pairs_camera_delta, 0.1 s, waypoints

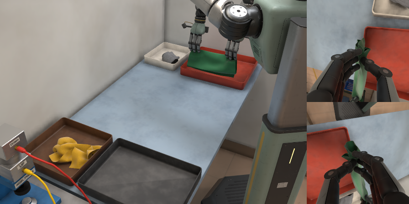R 413 -240 1686, -17 93 32, -54 19 -82, 0, tips 0 -12 143, 23 -4 144, 0 5 148, -23 -5 144. L 232 -292 1762, -11 92 37, 46 -28 84, 2, tips 0 15 145, 23 1 145, 0 -4 148, -23 1 146. Base. Camera 933, 0 -83 -56

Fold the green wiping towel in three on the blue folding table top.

R: position x=-12 y=+12 z=-15 rotation rx=-0.5 ry=+0.5 rz=+0.9 thumb thumb_x=+0 thumb_y=+6 thumb_z=-3 index index_x=+0 index_y=-1 index_z=+0 middle middle_x=+0 middle_y=-11 middle_z=-5 ring ring_x=+0 ring_y=-1 ring_z=-1 | L: position x=-12 y=+11 z=-14 rotation rx=+0.7 ry=+0.0 rz=-0.5 grip=-2 thumb thumb_x=+0 thumb_y=-10 thumb_z=-4 index index_x=+0 index_y=+4 index_z=-2 middle middle_x=+0 middle_y=+9 middle_z=-4 ring ring_x=+0 ring_y=+4 ring_z=-2 | base forward=+0 left=+0 turn_left=-0.1
